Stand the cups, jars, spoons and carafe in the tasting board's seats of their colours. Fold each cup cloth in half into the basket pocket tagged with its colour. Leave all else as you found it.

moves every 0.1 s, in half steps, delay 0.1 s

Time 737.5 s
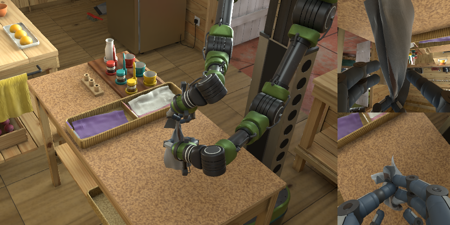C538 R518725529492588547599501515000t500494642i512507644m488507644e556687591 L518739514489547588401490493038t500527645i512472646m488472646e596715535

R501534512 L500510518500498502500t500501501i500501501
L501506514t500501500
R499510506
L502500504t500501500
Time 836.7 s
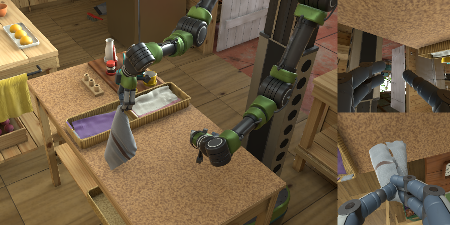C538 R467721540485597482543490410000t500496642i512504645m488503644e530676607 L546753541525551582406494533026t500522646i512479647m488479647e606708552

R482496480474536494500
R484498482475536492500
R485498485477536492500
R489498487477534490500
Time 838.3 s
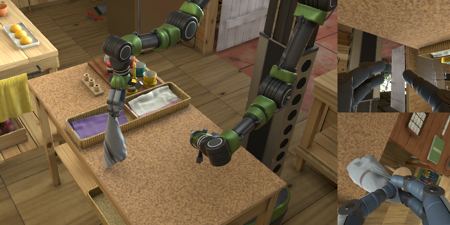C538 R461721532484586451465449422000t500496642i512504645m488503644e520673611 L546753541526551582406494533026t500522646i512479647m488479647e606708552

R500498502486534479500
R502498502486532479500
R502498502486532479500
R502500504486532479500
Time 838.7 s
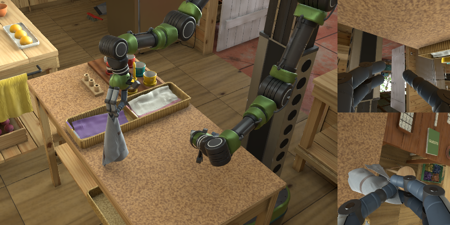C538 R461721531485583447446448434000t500496642i512504645m488503644e518674613 L546753541526551582406494533026t500522646i512479647m488479647e606708552

R503500506488530479500
R505500507491522483500
R504498504
hold
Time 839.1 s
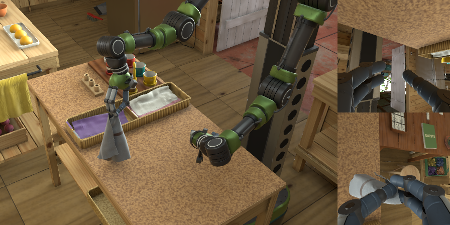C538 R461721532485582444431451447000t500496642i512504645m488503644e517676616 L546753541526551582406494533026t500522646i512479647m488479647e606708552

hold
hold
hold
hold
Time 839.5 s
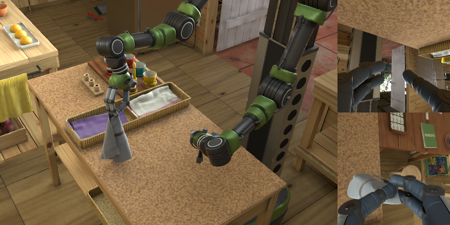C538 R461721532485581444430451448000t500496642i512504645m488503644e517676616 L546753541526551582406494533026t500522646i512479647m488479647e606708552

hold
R502496504
hold
hold
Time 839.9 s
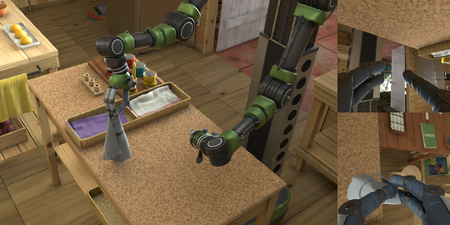C538 R461721532485581444430451448000t500496642i512504645m488503644e517676616 L546753541526551582406494533026t500522646i512479647m488479647e606708552

hold
R507498507497510494500
R513498511493522487500
R519498514492530481500
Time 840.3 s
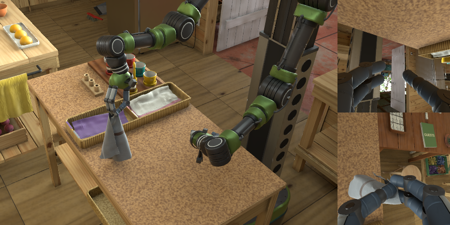C538 R461721532485581444428452450000t500496642i512504645m488503644e517676616 L546753541526551582406494533026t500522646i512479647m488479647e606708552

R523498516490532477500
R526496518492532475500
R530498519492534473500
R532498519494534473500
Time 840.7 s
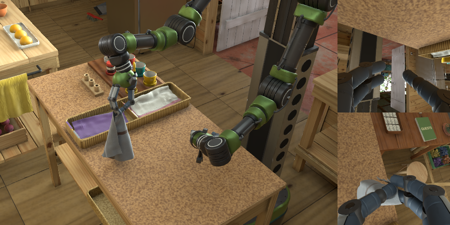C538 R465721534484580443415459466000t500497642i512504645m488503644e519682620 L546753541526551582406494533026t500522646i512479647m488479647e606708552

R536498519494534473500
R540498524496534474500
R544498526496534474500
R549500531498536474500
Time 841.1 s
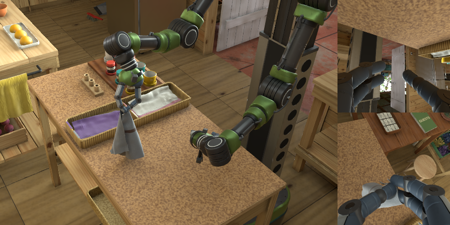C538 R470721537485581443405472484000t500497642i512504645m488503644e522688625 L546753541526551582406494533026t500522646i512479647m488479647e606708552

R553500535500536474500
R557500541502536474500
R560500544502536474500
R562500546504536474500
